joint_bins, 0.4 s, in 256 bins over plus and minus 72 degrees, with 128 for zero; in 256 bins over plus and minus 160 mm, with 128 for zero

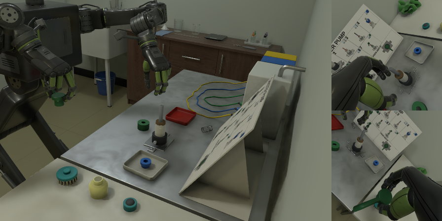R joints 69 75 -42 144 -100 88 -130, 342 -232 224, -1 0 -100, 97 26 -1, 31, tips 15 23 124, 24 67 126, 7 69 125, -10 43 56, -22 42 51. L joints 100 34 -92 110 69 -67 56, 492 45 187, 0 0 -100, -90 43 0, 41, tips 15 -19 124, 24 -76 125, 6 -75 125, -10 -40 65, -21 -39 59. Torso joints 375. Base. Camera 910 -747 563, -37 81 -46, 89 45 7

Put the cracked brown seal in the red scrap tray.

128 128 128 128 128 128 128 41 128 128 128 128 128 128 128 128 128 128 128 128 128 128 128 124 115 126 106 127 135 121 122 128 128 128 128 128 128 128 128 128 128 128 128 128 128 128 129 128 128 128
